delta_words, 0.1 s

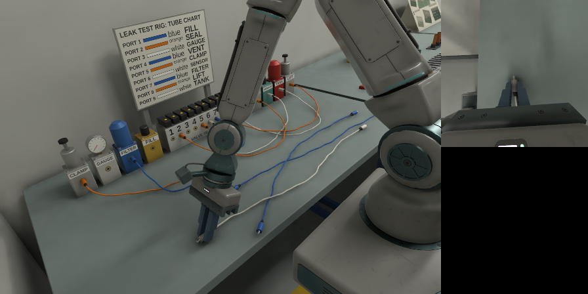R -93 485 435, -32 90 -29, -67 0 75, 12. Base. Camera 1353, -6 52 85, 99 12 0

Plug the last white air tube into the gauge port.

R left 10 up 29 away 8 cw 1 close 12 B500500500
